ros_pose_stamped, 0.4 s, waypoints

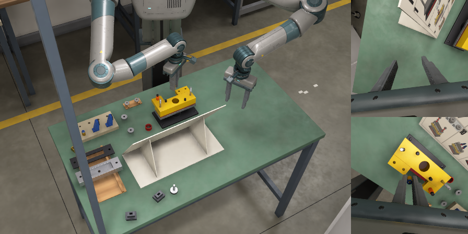R 327 30 138, 0 -2 -100, 80 -60 1, 15. L 490 286 187, 0 0 -100, -61 -79 0, 68. Base. Camera 1651 -117 1506, -64 8 -77, 10 100 2
right_pose: {position: {x: 0.3266, y: 0.0304, z: 0.1382}, orientation: {x: 0.895, y: 0.447, z: -0.005, w: 0.006}}
right_gripper: {position: 0.0148}
left_pose: {position: {x: 0.4898, y: 0.2857, z: 0.1866}, orientation: {x: 0.947, y: -0.321, z: 0.002, w: 0.000}}
left_gripper: {position: 0.0680}
base: {forward: 0.0000, left: 0.0000, turn_left: 0.000}

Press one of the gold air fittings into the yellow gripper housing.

right_pose: {position: {x: 0.3198, y: 0.0574, z: 0.1263}, orientation: {x: 0.894, y: 0.447, z: -0.001, w: 0.001}}
right_gripper: {position: 0.0000}
left_pose: {position: {x: 0.4898, y: 0.2852, z: 0.1868}, orientation: {x: 0.947, y: -0.321, z: 0.002, w: 0.000}}
